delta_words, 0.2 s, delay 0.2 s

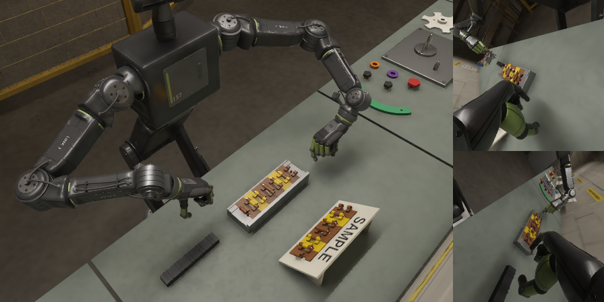R -102 932 604, 18 96 -20, 73 0 69, 39, tips 15 10 115, 15 84 116, 6 43 74, -10 40 66, -21 39 59. L 310 1016 865, 8 97 -25, 95 0 32, 32, tips 15 -14 124, 15 -79 125, 7 -43 74, -10 -40 66, -21 -40 59. Base. Camera 1066, -2 75 66, 100 3 0

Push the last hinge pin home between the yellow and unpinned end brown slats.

R right 0t500500500i500500500m499501500r500500500l501500500 L left 10 up 36 away 23 open 4t500503500i500497500m500500500r500500500l500500500 B500500500
